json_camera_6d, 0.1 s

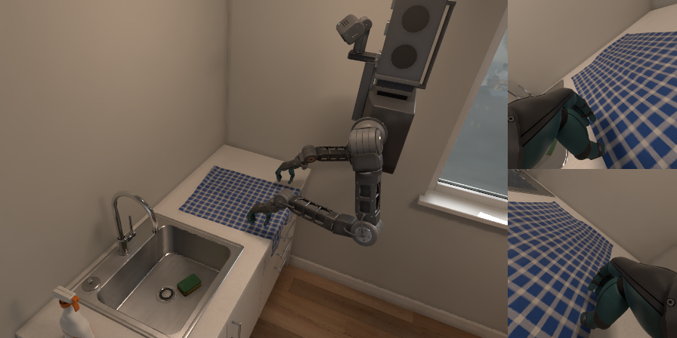R 170 64 1880, -9 83 56, -94 -25 23, 41, tips 15 19 124, 21 75 126, 4 75 125, -12 75 122. L 27 247 1587, -8 82 56, 89 31 -33, 40, tips 15 -19 125, 21 -74 125, 4 -74 125, -13 -75 121. Base. Camera 2060, 6 -83 -55
{"right": {"position": [0.170, 0.064, 1.880], "rotation": [-0.330, 0.504, -0.798, -0.940, -0.252, 0.230], "gripper": 0.041, "thumb": [0.015, 0.019, 0.124], "index": [0.021, 0.075, 0.126], "middle": [0.004, 0.075, 0.125], "ring": [-0.012, 0.075, 0.122]}, "left": {"position": [0.027, 0.247, 1.587], "rotation": [0.444, -0.476, 0.759, 0.892, 0.312, -0.326], "gripper": 0.040, "thumb": [0.015, -0.019, 0.125], "index": [0.021, -0.074, 0.125], "middle": [0.004, -0.074, 0.125], "ring": [-0.013, -0.075, 0.121]}, "base": [0.000, 0.000, 0.000]}

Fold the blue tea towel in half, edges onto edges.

{"right": {"position": [0.136, 0.054, 1.891], "rotation": [-0.339, 0.500, -0.797, -0.938, -0.241, 0.249], "gripper": 0.041, "thumb": [0.015, 0.018, 0.124], "index": [0.021, 0.074, 0.125], "middle": [0.004, 0.075, 0.125], "ring": [-0.012, 0.075, 0.122]}, "left": {"position": [0.002, 0.242, 1.593], "rotation": [0.359, -0.494, 0.792, 0.931, 0.252, -0.265], "gripper": 0.041, "thumb": [0.015, -0.019, 0.125], "index": [0.021, -0.075, 0.125], "middle": [0.004, -0.075, 0.125], "ring": [-0.013, -0.075, 0.121]}, "base": [0.000, 0.000, 0.000]}
